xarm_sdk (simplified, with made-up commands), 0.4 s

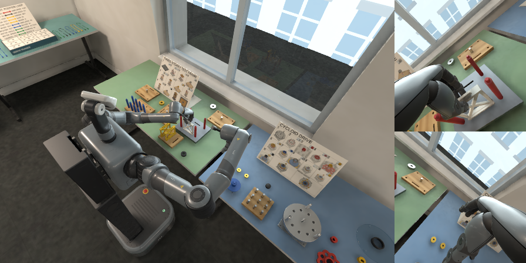R 538 -360 305, 0 0 -100, 100 0 0, 96, tips 17 -13 122, 29 106 123, 6 107 125, -18 107 121. L 588 34 134, -1 0 -100, -100 -2 1, 11, tips 17 -31 124, 25 -58 125, 6 -58 125, -14 -43 57. Base. Camera -97 -644 1207, 48 41 -78, 68 -73 3
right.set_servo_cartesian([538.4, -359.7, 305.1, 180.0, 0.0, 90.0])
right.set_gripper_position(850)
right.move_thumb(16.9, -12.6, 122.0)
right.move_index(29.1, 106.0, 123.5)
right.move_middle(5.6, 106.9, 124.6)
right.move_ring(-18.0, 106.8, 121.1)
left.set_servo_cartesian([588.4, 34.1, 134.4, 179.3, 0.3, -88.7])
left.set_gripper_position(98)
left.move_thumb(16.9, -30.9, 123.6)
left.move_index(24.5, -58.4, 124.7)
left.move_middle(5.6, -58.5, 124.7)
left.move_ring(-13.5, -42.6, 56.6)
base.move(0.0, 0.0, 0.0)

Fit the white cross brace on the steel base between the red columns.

right.set_servo_cartesian([538.8, -359.9, 304.6, 180.0, 0.0, 90.0])
left.set_servo_cartesian([588.4, 34.1, 133.3, 179.1, 0.3, -88.7])
left.set_gripper_position(135)
left.move_thumb(16.6, -27.9, 123.7)
left.move_index(24.6, -61.2, 124.6)
left.move_middle(5.6, -61.1, 124.8)
left.move_ring(-13.5, -42.7, 56.6)
